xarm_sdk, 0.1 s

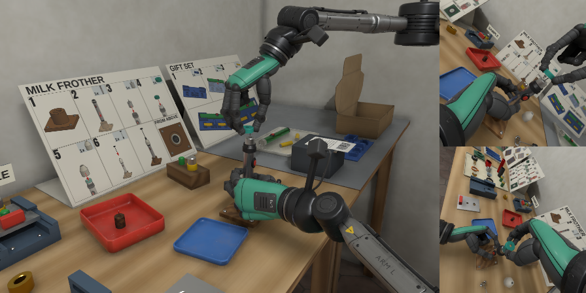R 531 30 196, 1 2 -100, 58 82 3, 17, tips 16 30 124, 24 62 126, 6 61 125, -10 43 56, -22 41 51. L 527 36 89, 63 -75 -18, -77 -64 0, 16, tips 15 -29 124, 27 -59 126, 7 -61 125, -10 -43 56, -22 -41 51. Base. Camera 196 570 383, 56 -75 -34, -81 -59 -2
right.set_servo_cartesian([531.3, 30.3, 195.6, 178.5, -0.3, 144.8])
right.set_gripper_position(152)
right.move_thumb(15.6, 29.5, 124.5)
right.move_index(24.3, 61.8, 126.0)
right.move_middle(6.3, 61.5, 125.4)
right.move_ring(-10.1, 43.3, 55.7)
right.move_little(-21.8, 41.5, 51.2)
left.set_servo_cartesian([527.0, 36.0, 88.6, -178.9, -79.9, -51.1])
left.set_gripper_position(138)
left.move_thumb(14.6, -29.4, 124.0)
left.move_index(26.8, -59.3, 125.7)
left.move_middle(6.6, -60.5, 124.8)
left.move_ring(-10.3, -43.2, 55.7)
left.move_little(-21.9, -41.4, 50.7)
base.move(0.0, 0.0, 0.0)

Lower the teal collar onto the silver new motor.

right.set_servo_cartesian([531.4, 30.0, 190.3, 178.5, -0.3, 144.8])
right.set_gripper_position(21)
right.move_thumb(17.2, 46.5, 119.5)
right.move_index(21.9, 50.2, 122.3)
right.move_middle(6.2, 55.4, 123.0)
right.move_ring(-10.3, 43.6, 55.3)
right.move_little(-21.1, 40.7, 51.9)
left.set_servo_cartesian([527.3, 36.0, 88.2, -178.7, -79.9, -51.3])
left.set_gripper_position(8)
left.move_thumb(17.6, -66.7, 107.0)
left.move_index(21.3, -42.4, 118.6)
left.move_middle(5.3, -44.3, 116.0)
left.move_ring(-10.7, -42.6, 56.1)
left.move_little(-21.1, -40.6, 51.2)
